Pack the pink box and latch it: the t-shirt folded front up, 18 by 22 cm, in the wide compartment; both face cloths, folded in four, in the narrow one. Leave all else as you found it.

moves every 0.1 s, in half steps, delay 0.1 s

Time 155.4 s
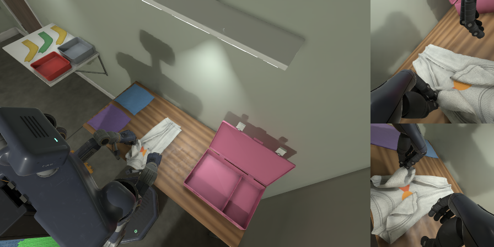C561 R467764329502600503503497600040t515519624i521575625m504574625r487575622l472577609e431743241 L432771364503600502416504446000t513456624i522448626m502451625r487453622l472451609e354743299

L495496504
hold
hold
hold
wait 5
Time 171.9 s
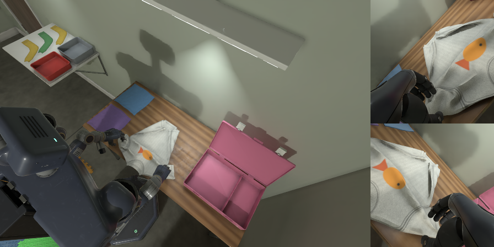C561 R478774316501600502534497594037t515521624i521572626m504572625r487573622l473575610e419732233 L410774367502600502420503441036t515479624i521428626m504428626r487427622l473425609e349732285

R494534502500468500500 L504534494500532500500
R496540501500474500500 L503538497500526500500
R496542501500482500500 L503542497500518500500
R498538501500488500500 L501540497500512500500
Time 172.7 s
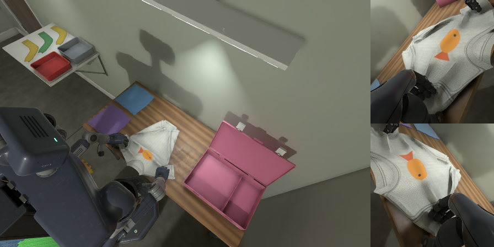C561 R477789316501600502509498600037t515521624i521572626m504572625r487573622l473575610e427735231 L412788366503600501407503463036t515479624i521428626m504428626r487427622l473425609e345736293

R499502498500498500500
R499502498
Ri500501500
Rt500503501i500496500m500497501r500495500l500497500 Lt500496500i500505500m500505500r500504500l500505500
Rt500504501i500495500m500496501r500494500 Lr500505500
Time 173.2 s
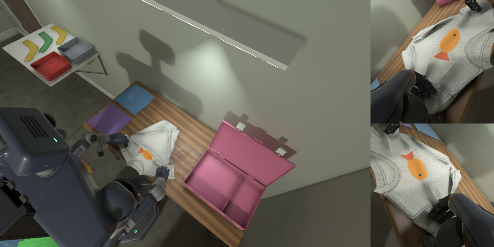C561 R477789317501600503508497600036t515521624i521572625m504572625r487573622l473575610e428736231 L412788366503600502407503463036t515479624i521428626m504428625r487427622l473425609e345735293

Ri500495500m500495500l500496500 Lt500496500i500506500m500505500r500505500l500505500
Rt500506500i500494500m500494500r500494500l500496500 Lt500496501i500506500m500506500r500505500l500505500
Rt500507500i500494500m500494500r500494500l500495500 Li500506500m500505500r500505500l500505500
Ri500494500m500495500r500494500l500495500 Lt499496500i500506500m500506500r500505500l500505500
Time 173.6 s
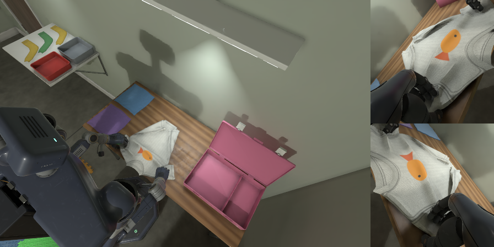C561 R477789316501600503508497600029t515522625i521567626m504567625r487566622l472571610e428736231 L412788366503600502407503463026t516474624i521433626m504434626r487433622l472431609e345735293

Rt500507500i500494500m500494500r500494500l500494500 Lt499494500i500507500m500506500r500505500l500505500
R500504500t500507500i500494500m500495500r500494500l500494500 Lt500494500i500507500m500506500r500505500l500505500
Rt500508499i500494500m500495500r500494500l500494500 Lt500494500i500507500m500506500r500505500l500504500
Rt500508499i500493500m500494500r500494500l500494499 L498504501t500494499i500508499m500506499r500505500l500505500
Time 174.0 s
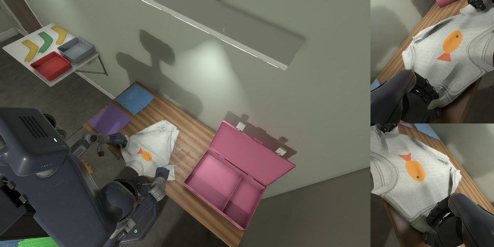C561 R477789317501600503508497600016t515529625i521560626m504560626r487559622l472564610e428736231 L412788366503600502407503463013t515469625i521440626m504441626r487439622l472438609e345735293

Rt500508499i500493499m500494500r500494500l500494499 Lt500494499i500508499m500506499r500505500l500505500
Ri500492499m500494500r500494500l500494500 Lt500495500i500508499m500506500r500505500l500505500
Rt500505500i500492499m500494500r500494499l500495500 Lt500496500i500507498r500505500l500505500
Rt500505500m500494500l501495500 Lt500495500i500507498m500505500r500505500l500505500
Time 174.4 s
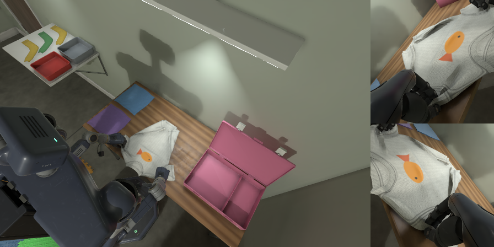C561 R477789317501600503508497600002t515537625i521553626m504554626r487551622l472556609e428736232 L412788366503600502407504463002t515464625i521446626m504447625r487445622l472444609e345736293

Rt500506499i500495498m500494499l501494500 Lt500494499m500506499r500505500l500505500
Rm500498499 Lt501492498m500503499r500505500l501504500
Rt501511497i499493498m500497498 Lt501487496i499508497m500504498
Rt501516495i499492497m500496498 Lt501484495i499509497m500504497
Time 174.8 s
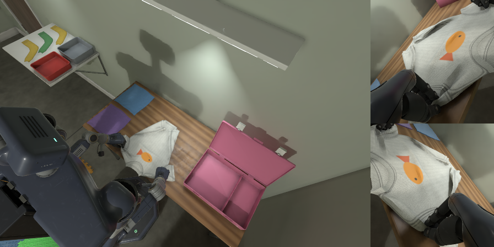C561 R477788317501600503508497600000t515536626i522549625m504550626r487547621l472550609e428736231 L412788366503600502407504463000t515464626i522449626m504450626r487451622l472450609e345736293

Rm500495498 Lt501485495
hold
hold
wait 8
R499500498 L500498500
